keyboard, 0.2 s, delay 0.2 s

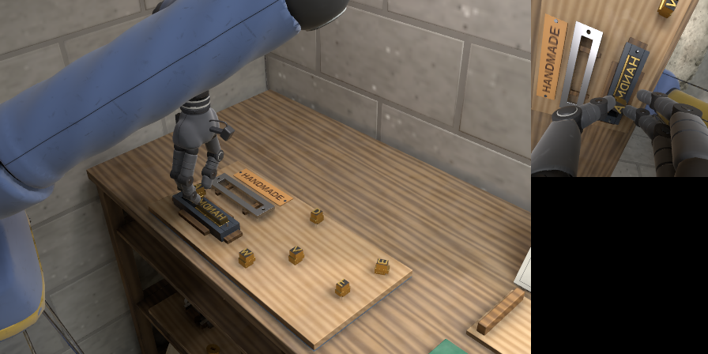R -182 729 1041, -5 100 -5, -54 -7 -84, 23, tips 0 -18 177, 15 38 178, -15 17 179. Camera 829, -4 57 82, 100 6 0

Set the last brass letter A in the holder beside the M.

> a1 f4 w1 q1 x15
